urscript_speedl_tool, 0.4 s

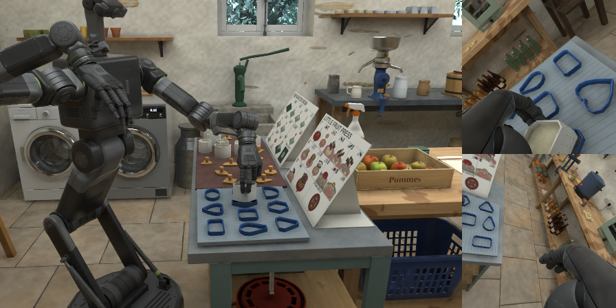R -308 225 970, 0 100 0, 90 0 -44, 96, tips 15 -12 123, 21 106 124, 4 106 125, -13 107 122, -28 104 102. L 46 504 1175, 1 100 0, -8 0 100, 44, tips 15 -16 124, 24 -75 126, 6 -75 125, -10 -43 55, -22 -42 51. Base. Camera 587, 0 32 95, 100 0 0

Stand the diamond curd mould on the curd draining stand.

speedl(in_tool([0.000, 0.000, 0.000, 0.00, 0.00, 0.00]), a=5) # right
rq_move(0) # right
set_thumb([0.000, 0.000, 0.000]) # right
set_index([0.000, 0.000, 0.000]) # right
set_middle([0.000, 0.000, 0.000]) # right
set_ring([0.000, 0.000, 0.000]) # right
set_little([0.000, 0.000, 0.000]) # right
speedl(in_tool([-0.001, 0.001, 0.034, 0.00, 0.00, 0.00]), a=5) # left
rq_move(178) # left
set_thumb([0.000, 0.000, 0.000]) # left
set_index([0.000, 0.000, 0.000]) # left
set_middle([0.000, 0.000, 0.000]) # left
set_ring([0.000, 0.000, 0.000]) # left
set_little([0.000, 0.000, 0.000]) # left
set_base([0.000, 0.000, 0.000])
